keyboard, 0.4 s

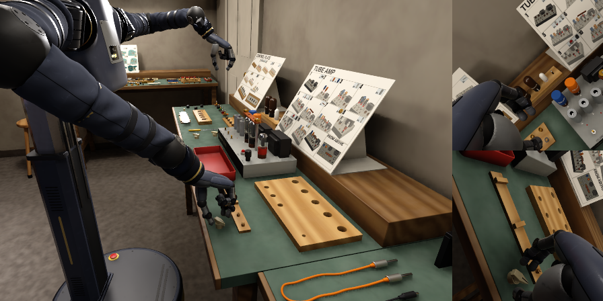R -19 416 586, 18 97 -19, 73 0 69, 31, tips 15 24 124, 24 70 125, 6 70 125, -10 40 66, -21 39 59. L -16 133 1246, 0 100 0, -100 0 -6, 31, tips 15 -24 124, 24 -69 125, 6 -70 125, -10 -40 66, -21 -39 59. Base. Camera 450, 0 38 92, 100 0 0

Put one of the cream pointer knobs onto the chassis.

R> f16
